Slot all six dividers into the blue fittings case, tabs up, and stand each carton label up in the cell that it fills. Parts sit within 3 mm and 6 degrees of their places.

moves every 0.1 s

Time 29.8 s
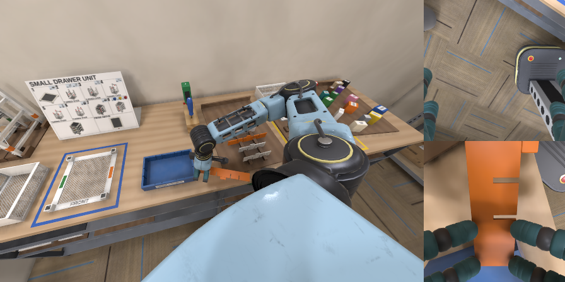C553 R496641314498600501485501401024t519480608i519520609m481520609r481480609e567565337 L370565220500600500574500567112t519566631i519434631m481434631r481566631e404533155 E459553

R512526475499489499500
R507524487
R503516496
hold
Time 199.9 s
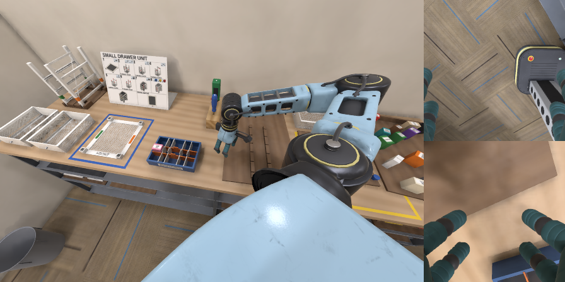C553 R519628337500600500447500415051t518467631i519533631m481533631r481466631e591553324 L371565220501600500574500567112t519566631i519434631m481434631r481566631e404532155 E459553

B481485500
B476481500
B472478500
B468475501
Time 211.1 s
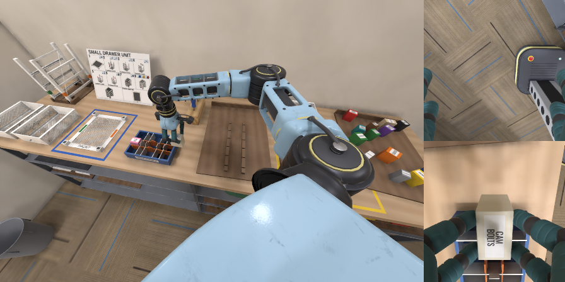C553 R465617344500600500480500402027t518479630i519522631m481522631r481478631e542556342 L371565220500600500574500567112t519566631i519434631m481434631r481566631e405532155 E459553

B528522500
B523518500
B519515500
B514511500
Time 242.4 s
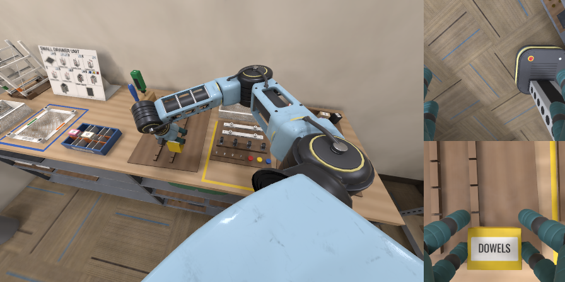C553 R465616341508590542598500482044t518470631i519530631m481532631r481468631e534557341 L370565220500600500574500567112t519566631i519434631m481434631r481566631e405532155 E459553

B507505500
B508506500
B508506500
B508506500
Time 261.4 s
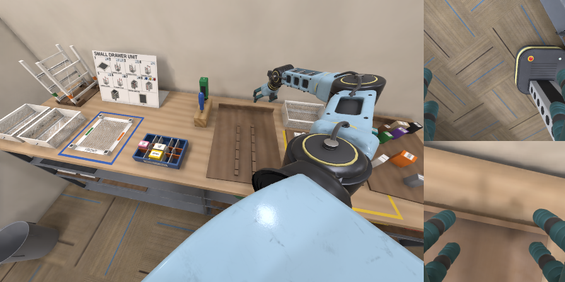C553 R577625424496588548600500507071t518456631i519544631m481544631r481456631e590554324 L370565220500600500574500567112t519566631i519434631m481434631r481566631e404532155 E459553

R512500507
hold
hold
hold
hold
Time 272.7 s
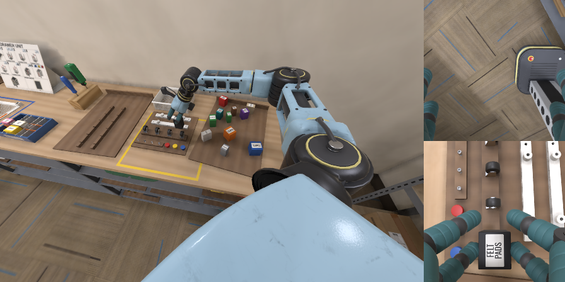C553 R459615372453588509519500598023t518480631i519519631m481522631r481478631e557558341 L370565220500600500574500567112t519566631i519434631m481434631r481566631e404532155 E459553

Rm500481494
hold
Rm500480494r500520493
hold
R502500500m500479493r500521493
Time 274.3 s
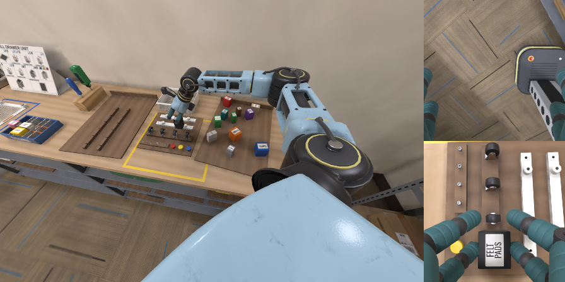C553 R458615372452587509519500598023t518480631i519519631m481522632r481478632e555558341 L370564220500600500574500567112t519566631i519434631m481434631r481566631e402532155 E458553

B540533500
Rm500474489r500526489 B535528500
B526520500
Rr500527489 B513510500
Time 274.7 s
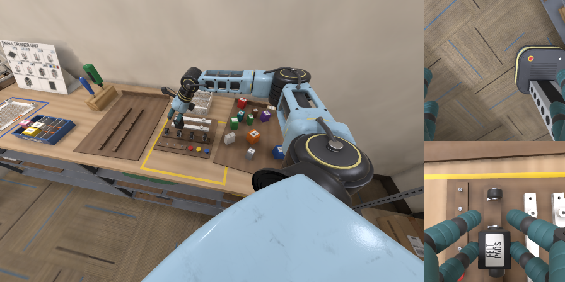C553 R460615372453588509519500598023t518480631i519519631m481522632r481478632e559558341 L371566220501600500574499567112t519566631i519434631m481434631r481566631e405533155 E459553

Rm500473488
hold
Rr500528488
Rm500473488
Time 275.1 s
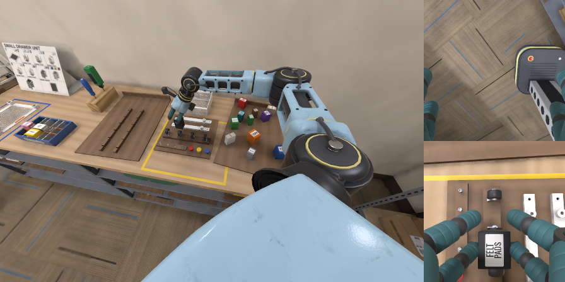C553 R460615372452587509519500598023t518480631i519519631m481521632r481478632e557558341 L371564220500600500574500567112t519566631i519434631m481434631r481566631e403533155 E459553

Rm500472487
Rr500529487
hold
hold
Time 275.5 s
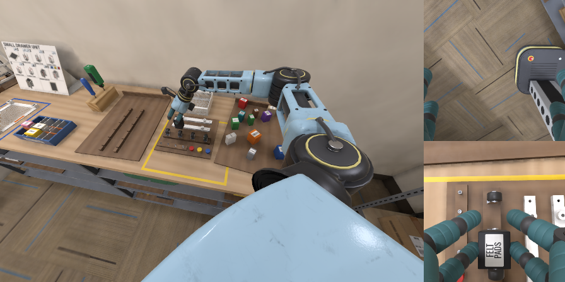C553 R460615372453588509519500598023t518480631i519519631m481521632r481478632e558558341 L370565220500600500574500567112t519566631i519434631m481434631r481566631e404532155 E459553

Rm500471486r500530486
hold
hold
Rr500531485
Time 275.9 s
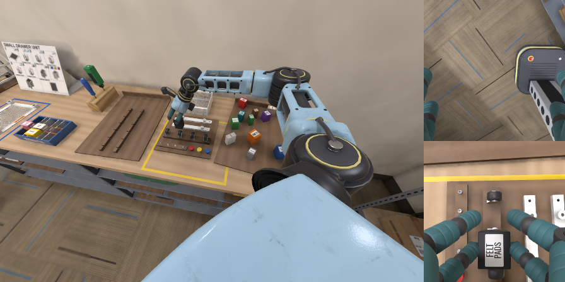C553 R460615372453588509519500598023t518480631i519519631m481521632r481478632e558558341 L370565220500600500574500567112t519566631i519434631m481434631r481566631e404532155 E459553

Rm500470485
hold
Rr500532484 B502502500
B507506500
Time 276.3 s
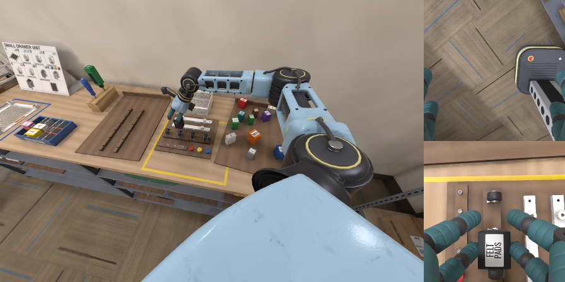C553 R459615372452587509519500598023t518480631i519519631m481521631r481479632e557558341 L370564220500600500574500567112t519566631i519434631m481434631r481566631e404532155 E459553

Rm500469484 B513511500
Rr500533484 B519516500
Rm500468484 B526520500
Rr500533483 B532525500
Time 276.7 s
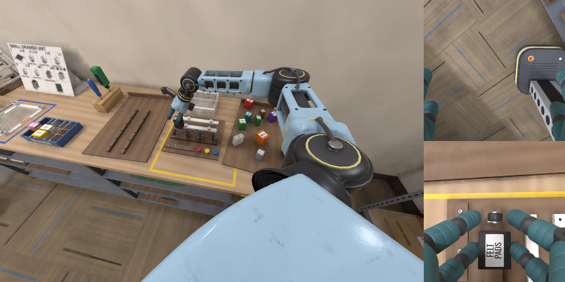C553 R459615372452587509519500598023t518480631i519519631m481521631r481479632e556558341 L370565220500600500574500567112t519566631i519434631m481434631r481566631e403532155 E458553

B536530500
Rm500467484r500534483 B540534500
B545536501
Rm500467483r500534482 B549539501
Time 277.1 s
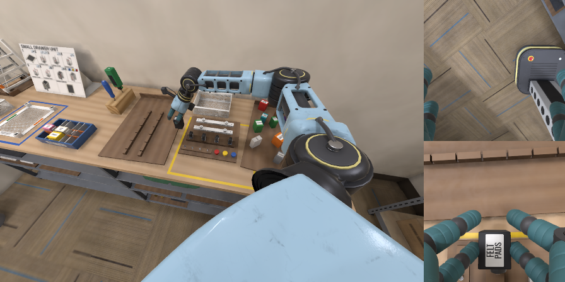C553 R459615372452587509519500598023t518480631i519519631m481521631r481479632e560558340 L370565220500600500574500567112t519566631i519434631m481434631r481566631e407532155 E459553

B551542500
Rm500466483r500535482 B553544500
B555545500
Rm500466482 B555545500
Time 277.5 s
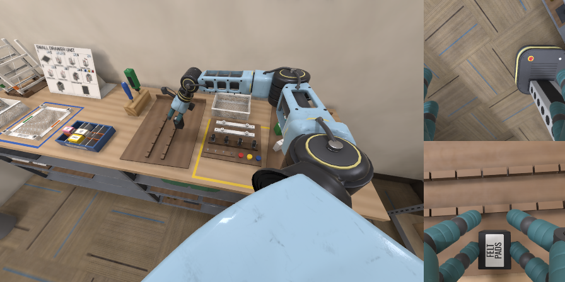C553 R460615372452587509519500598023t518480631i519519631m481521631r481479631e561558340 L370565220500600500574500567112t519566631i519434631m481434631r481566631e408532154 E459553

Rm500465482r500535481 B555545500
Rr500536481 B554544501
B553543501
B551541500
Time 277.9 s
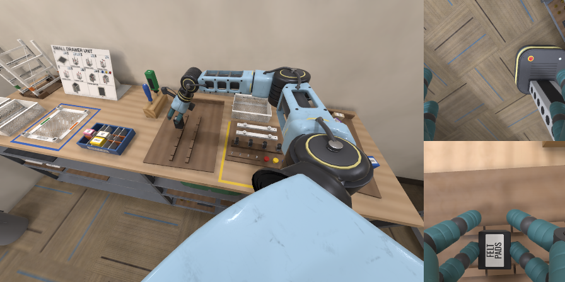C553 R460615372453588509519500598023t518480631i519519631m481521631r481479631e561558340 L370565220500600500574500567112t519566631i519434631m481434631r481566631e408532154 E459553

Rm500464481r500536480 B548539500
Rr500537480 B543536500
B539532500
Rm500463480 B535528500
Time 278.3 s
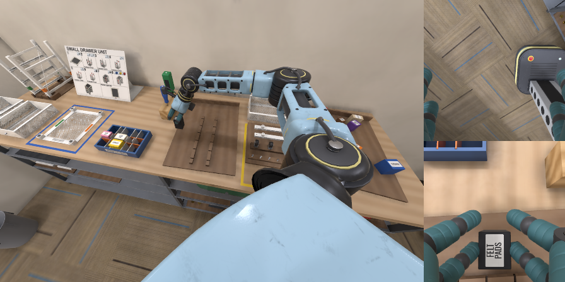C553 R460615372453588509519500598023t518480631i519519631m481521631r481479631e561558340 L371565220501600500574499567112t519566631i519434631m481434631r481566631e407533154 E459553

B530524500
B524520500
B518515500
Rm500462479r500538479 B511509500
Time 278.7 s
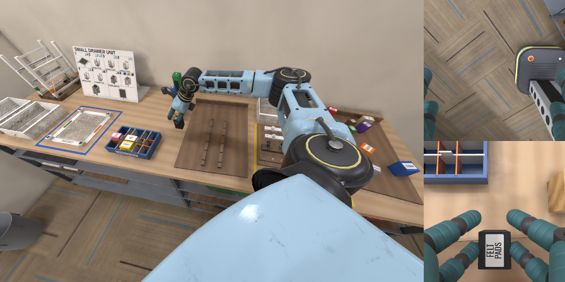C553 R460615371453588509519500598023t518480631i519519631m481521631r481479631e559558340 L371565220501600500574500567112t519566631i519434631m481434631r481566631e405532155 E459553

B505504500
hold
hold
hold
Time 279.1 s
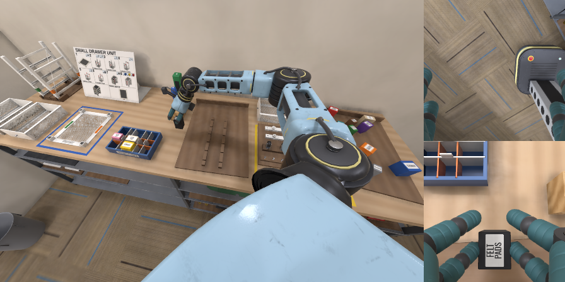C553 R460615372452587509519500598023t518480631i519519631m481521631r481479631e558558341 L371564220500600500574500567112t519566631i519434631m481434631r481566631e404533155 E459553

hold
hold
hold
hold
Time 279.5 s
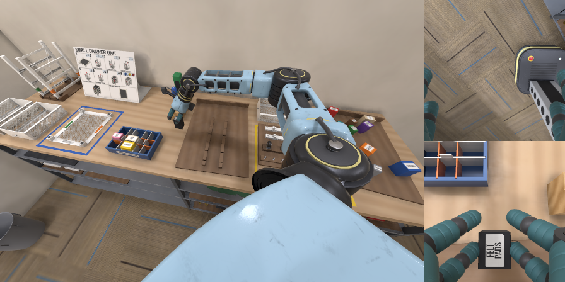C553 R460615372453588509519500598023t518480631i519519631m481521631r481479631e558558341 L370565220500600500574500567112t519566631i519434631m481434631r481566631e404532155 E459553

R492499495
R479498491
R461498484
R447499479
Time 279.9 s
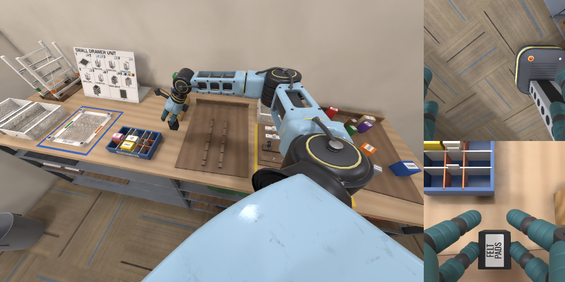C553 R451615368453588509519500598023t518480631i519519631m481521631r481479631e552559341 L370565220500600500574500567112t519566631i519434631m481434631r481566631e404532155 E459553

R436500474
R432501472
R433506472
R440512474
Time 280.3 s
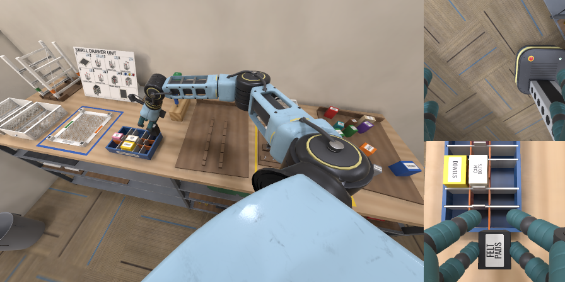C553 R429616360453588509519500598023t518480631i519519631m481521631r481479631e532560340 L370565220500600500574500567112t519566631i519434631m481434631r481566631e404532155 E459553

R456518481
R474520489501501501500
R490515495
R498508498
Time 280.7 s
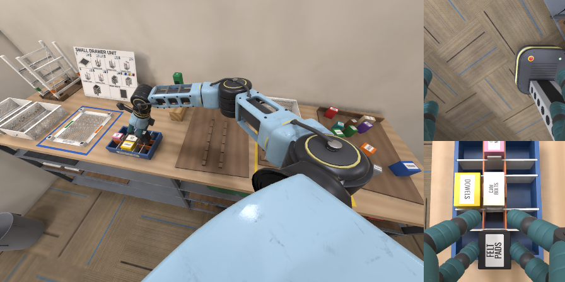C553 R420622356453588509520500598023t518480631i519519631m481521631r481479631e521563337 L371565220500600500574500567112t519566631i519434631m481434631r481566631e405532155 E459553

hold
hold
hold
Rt500497500i500504500m500465481r500535481
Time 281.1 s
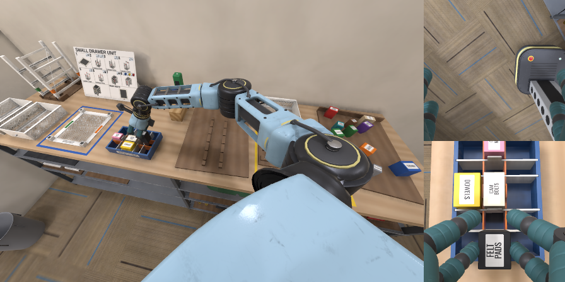C553 R419623356453588510520500598023t518480631i519519631m481521631r481479631e520564336 L370565220500600500574500567112t519566631i519434631m481434631r481566631e404532155 E459553

R503500499r500534481
R505500499m500466481
R505502499m500466482r500534482
R504504499m500467482r500533482
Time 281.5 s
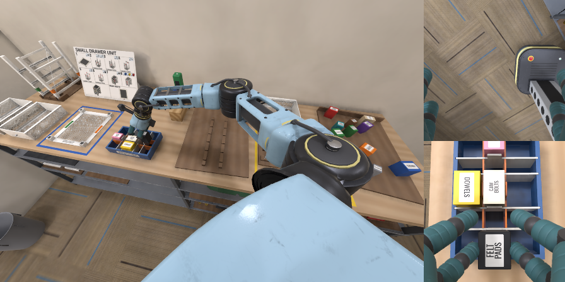C553 R420623356453587510520500598029t518477631i519523631m481521631r481479631e521564337 L370565220500600500574500567112t519566631i519434631m481434631r481566631e404532155 E459553

R502506499
R501506500
R501506500m500468483r500532483
R501506500
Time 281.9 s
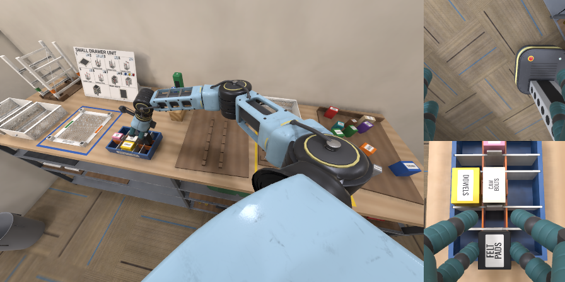C553 R420625356453588510520500598029t518477631i519523631m481521631r481479631e521565336 L370565220500600500574500567112t519566631i519434631m481434631r481566631e404532155 E459553

R502507499r500531483
R502507499m500469483
R502507500m500469484r500531484
R502506500
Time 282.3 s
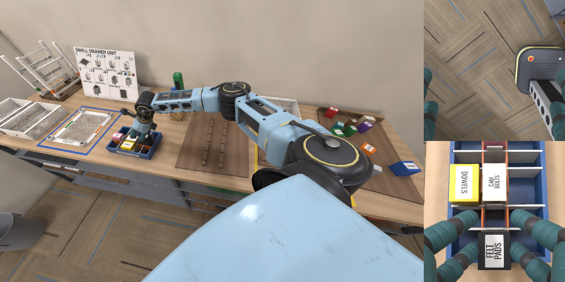C553 R420628355453588510520500598029t518477631i519523631m481521631r481478631e521566336 L370565220500600500574500567112t519566631i519434631m481434631r481566631e404532155 E459553

R501506500m500470484
R501506500m500470485r500530485
R501506500
R502506500m500471485
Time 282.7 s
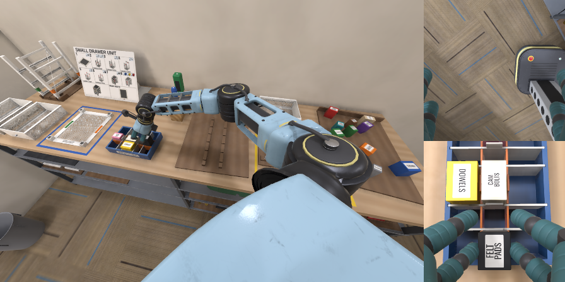C553 R420631356453588510520500598029t518477631i519523631m481521631r481478631e520567336 L370565220500600500574500567112t519566631i519434631m481434631r481566631e404532155 E459553

R502507499
R502507499m500471486r500529486
R501507499
R501506500
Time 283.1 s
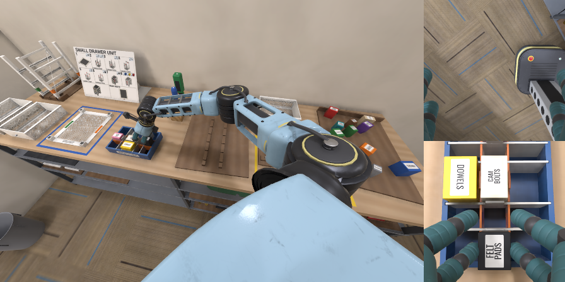C553 R420633355453588510520500598029t518477631i519523631m481521630r481479631e520568335 L370565220500600500574500567112t519566631i519434631m481434631r481566631e404532155 E459553

R501506500m500472487
R502506500
R502506500r500528487
R502507500
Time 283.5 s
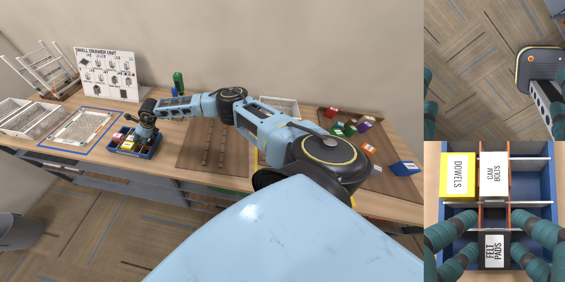C553 R420636356453587510520500598029t518477631i519523631m481521630r481479631e520569335 L370565220500600500574500567112t519566631i519434631m481434631r481566631e404532155 E459553

R502507500m500473488
R502507499
Rr500527487
R501502500m500474489r500527488
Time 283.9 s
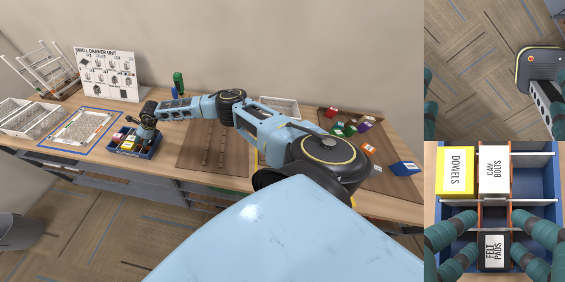C553 R420638355453588510520500598029t518477631i519523631m481521630r481478631e519570334 L370565220500600500574500567112t519566631i519434631m481434631r481566631e404532155 E459553

R501500500
hold
hold
Rt500492500i500507500m500481492r500519491
Rt500487500i500513500m500488494r500512494
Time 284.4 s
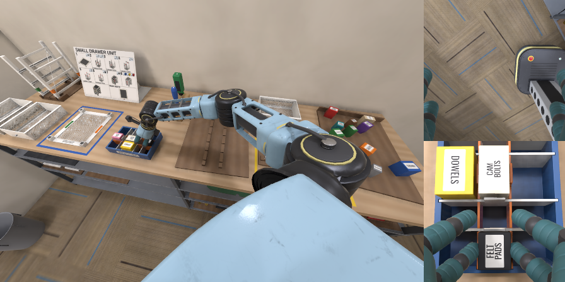C553 R420638356453588510520500598036t518474631i519526631m481522630r481478630e519570334 L370565220500600500574500567112t519566631i519434631m481434631r481566631e404532155 E459553

Rm500491495r500510495
Ri500508500m500493496r500507496
Rm500495498r500505497
Rm500497499r500503498
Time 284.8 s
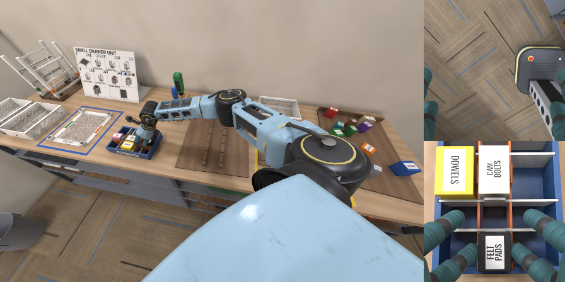C553 R420638355453588510520500598054t518465631i519535631m481523629r481477629e519570334 L370565220500600500574500567112t519566631i519434631m481434631r481566631e404532155 E459553

Rm500500499r500500499
Rm500502500r500498500
Rm500504501r500496501
Rm500506501r500494502
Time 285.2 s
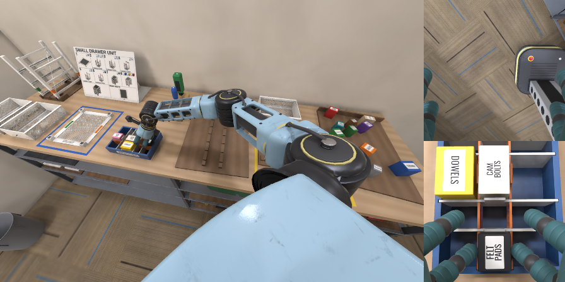C553 R420638356453587510520500598055t518465631i519535631m481525629r481475629e519570334 L370565220500600500574500567112t519566631i519434631m481434631r481566631e404532155 E459553

Rm500509502r500491502
Rm500509501r500491502
Rm500507501
hold
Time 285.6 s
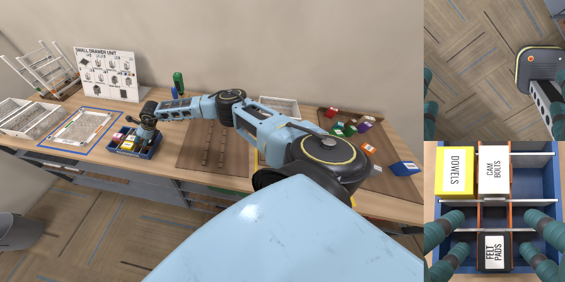C553 R420638356453588510520500598055t518465631i519535631m481534631r481466631e519570334 L370565220500600500574500567112t519566631i519434631m481434631r481566631e404532155 E459553

Rr500498500
hold
R501498500
R501497500
R502494500
R503486499
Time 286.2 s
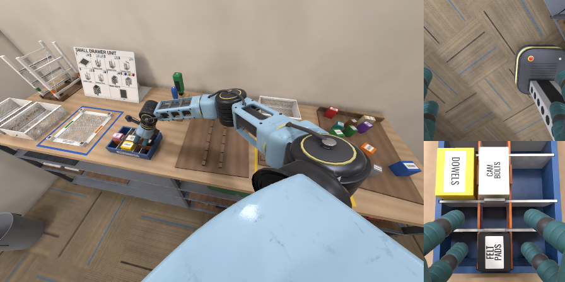C553 R420637356453587510520500598055t518465631i519535631m481535631r481465631e519570334 L370565220500600500574500567112t519566631i519434631m481434631r481566631e404532155 E459553

R509477499500500499500
R530472499500502498500
R553474499499504497500
R573482499498507495500e564482517
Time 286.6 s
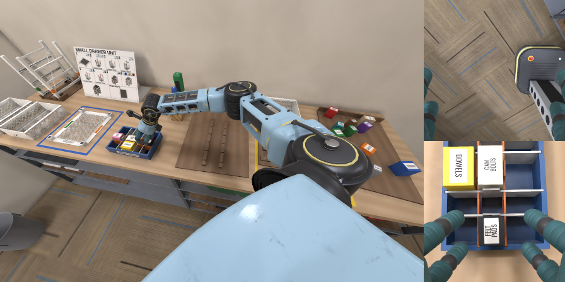C553 R428629355454588511522499598055t518465631i519535631m481535631r481465631e528566339 L371565220501600500574499567112t519566631i519434631m481434631r481566631e405532155 E459553

R583491498498508494500e570485511
R586496497498508494500e571487504
R586500497497507494500e569488498
R586500497497507494500
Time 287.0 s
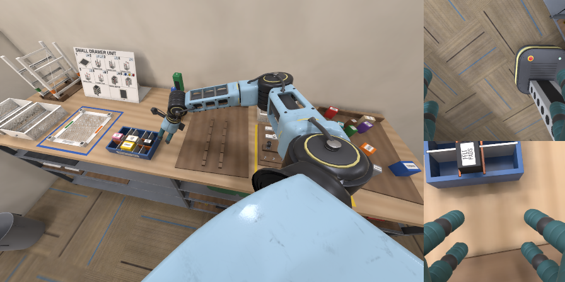C553 R452627355459590514530499595055t518465631i519535631m481535631r481465631e552561341 L370565220500600500574499567112t519566631i519434631m481434631r481566631e404533155 E459553

R586500497497508494500
R586500497497508493500
R586500497497508493500
R586501497496508494500
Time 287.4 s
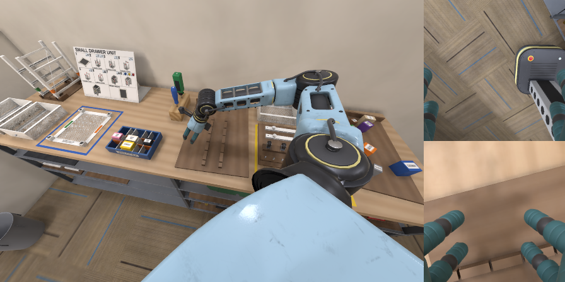C553 R480626355466593515538499592055t518465631i519535631m481535631r481465631e576557335 L370564220500600500574500567112t519566631i519434631m481434631r481566631e404532155 E459553

R586501497496508494500
R586501497496508494500
R586500497497508494500
R586500497497508494500
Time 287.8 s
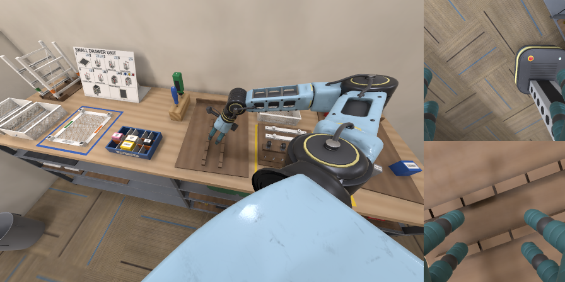C553 R513627354474595514548500588055t518465631i519535631m481535631r481465631e595552320 L370564220500600500574500567112t519566631i519434631m481434631r481566631e404532155 E459553

R586500498497508494500
R587500498496508494500
R586500497496508494500e525486447
R586500497496508494500e520488449
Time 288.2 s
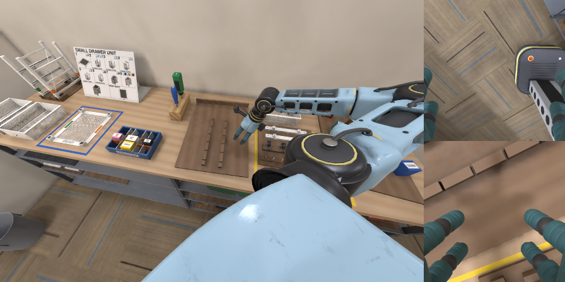C553 R542627354481597513556500583055t518465631i519535631m481535631r481465631e607546301 L370564220500600500574500567112t519566631i519434631m481434631r481566631e404532155 E459553

R586500497496508495500e514490454
R587500497496508495500e510490458
R587500498496508495500e507492464
R587500498496508495500e504493472
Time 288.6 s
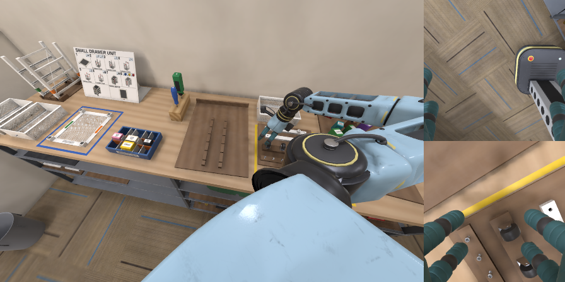C553 R570627354487599510563500578055t518465631i519535631m481535631r481465631e611543286 L370565220500600500574500567112t519566631i519434631m481434631r481566631e404532156 E459553

R587500498496508495500e503497477
R587500497496508495500
R586499497496508495500
R586500497496508495500
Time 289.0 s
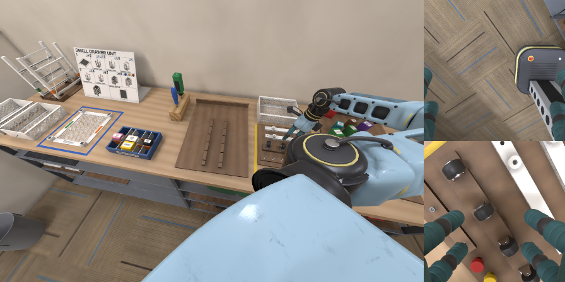C553 R599627353492599506570501571055t518465631i519535631m481535631r481465631e612543280 L370565220500600500574500567112t519566631i519434631m481434631r481566631e404532155 E459553

R586500498496508495500e500504505
R584500498496508495500e500508511
R579500498496507495500e499510514
R564499498497506495500
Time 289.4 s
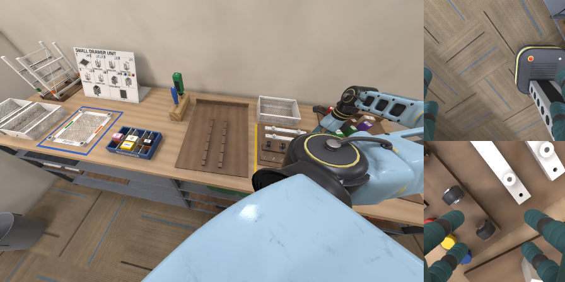C553 R627627353497600502576501565055t518465631i519535631m481535631r481465631e612545283 L370565220500600500574500567112t519566631i519434631m481434631r481566631e403532155 E459553

R547499498498504496500
R527499498
hold
hold
